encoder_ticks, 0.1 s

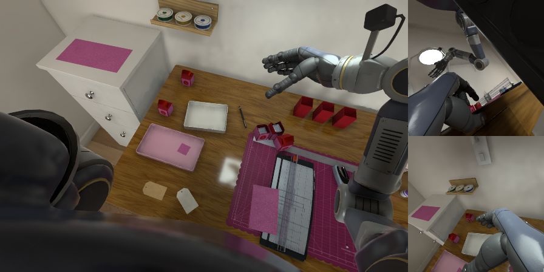R joints 26 45 -31 112 64 -91 56, 449 -21 1158, -22 78 -58, 98 19 -11, 96, tips 15 -12 123, 21 106 124, 4 106 125, -13 107 122, -28 104 102. L joints -8 -37 10 45 123 -106 -170, 53 54 757, 46 -80 -38, -19 33 -93, 14, tips 15 -26 125, 15 -67 125, 6 -44 74, -10 -40 66, -22 -39 60. Torso joints 630. Camera 92 21 1472, 44 15 -89, 32 -95 0
2346,2557,1690,3319,2777,1016,2682,96,15,-12,123,21,106,124,4,106,125,-13,107,122,-28,104,102,1954,1629,2159,2556,3452,847,118,14,15,-26,125,15,-67,125,6,-44,74,-10,-40,66,-22,-39,60,630

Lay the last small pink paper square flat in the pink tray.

2346,2557,1691,3319,2777,1016,2682,96,15,-12,123,21,106,124,4,106,125,-13,107,122,-28,104,102,1954,1629,2159,2556,3452,847,118,7,15,-31,125,15,-63,125,6,-44,74,-10,-40,65,-21,-39,60,630
